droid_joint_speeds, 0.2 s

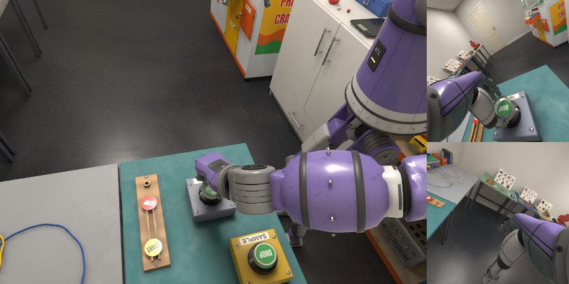R joints 94 49 -66 132 -117 100 -105, 401 -127 341, 0 0 -100, 100 0 0, 96, tips 15 -12 123, 21 106 124, 4 106 125, -13 107 122. L joints 75 66 -90 78 132 -42 -73, 472 319 100, 8 -11 -99, -54 83 -14, 45, tips 16 -16 124, 24 -76 125, 6 -75 125, -10 -42 56. Torso joints 533. Camera 504 661 649, -4 -65 -76, -100 -1 7

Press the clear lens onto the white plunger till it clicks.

[0.00, 0.00, 0.00, 0.00, 0.00, 0.00, 0.00, 0.00, 0.000, 0.000, 0.000, 0.000, 0.000, 0.000, 0.000, 0.000, 0.000, 0.000, 0.000, 0.000, 0.00, 0.00, 0.00, 0.00, 0.00, 0.00, 0.00, 0.69, 0.000, 0.000, 0.000, 0.000, 0.000, 0.000, 0.000, 0.000, 0.000, 0.000, 0.000, 0.000, 0.000]
